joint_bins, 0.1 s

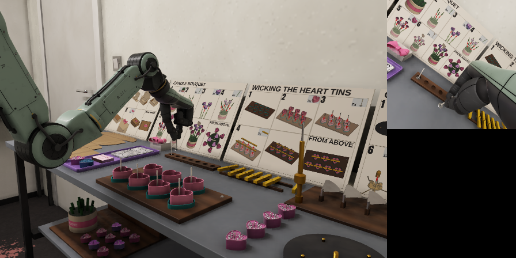R joints -6 18 109 -4 -85 4, 674 65 110, 7 0 -100, 100 0 7, 0, tips 19 47 149, 22 64 151, 8 53 78, -13 50 69. Torso joints 670. Base. Camera -26 -736 329, 68 71 -19, 72 -70 0

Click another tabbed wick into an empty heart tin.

133 122 137 131 125 124 0 128 128 128 128 128 128 128 128 128 128 128 128 128 128 128 128
